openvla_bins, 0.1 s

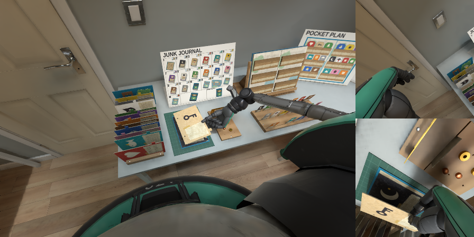R 130 17 627, -96 29 -3, 17 63 76, 0, tips 15 42 124, 17 53 126, 7 45 63, -10 42 56, -22 42 51. L -363 -162 192, -1 56 83, 25 80 -54, 96, tips 15 12 123, 21 -106 124, 4 -106 125, -13 -107 122, -28 -104 102. Base. Head -14 54. Camera 578, 1 -56 -83

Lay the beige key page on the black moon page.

128 128 128 128 128 128 1 128 128 128 128 128 128 128 128 128 128 128 128 128 128 128 128 128 128 128 128 128 255 128 128 128 128 128 128 128 128 128 128 128 128 128 128 128 128 128 128 128 128
